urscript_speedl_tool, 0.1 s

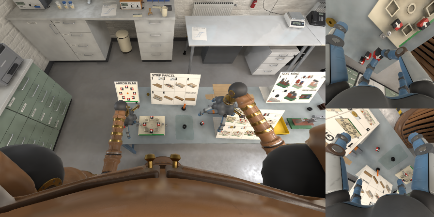R 362 809 364, 0 100 0, -100 0 0, 195, tips 0 -110 179, 109 0 179, 0 109 179, -109 0 179. L -259 996 373, -1 100 0, 100 1 -1, 18, tips 0 18 178, 116 0 177, 0 -19 177, -116 0 177. Base. Head 0 63. Camera 1105, 0 89 45, 100 0 0

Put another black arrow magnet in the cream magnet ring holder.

speedl(in_tool([0.000, 0.000, 0.000, 0.00, 0.00, 0.00]), a=5) # right
rq_move(0) # right
set_thumb([0.000, 0.000, 0.000]) # right
set_index([0.000, 0.000, 0.000]) # right
set_middle([0.000, 0.000, 0.000]) # right
set_ring([0.000, 0.000, 0.000]) # right
speedl(in_tool([0.073, 0.156, -0.002, 0.00, 0.00, 0.00]), a=5) # left
rq_move(251) # left
set_thumb([0.000, 0.000, 0.000]) # left
set_index([0.000, 0.000, 0.000]) # left
set_middle([0.000, 0.000, 0.000]) # left
set_ring([0.000, 0.000, 0.000]) # left
set_base([0.000, 0.000, 0.00])
set_head([0.00, 0.00])
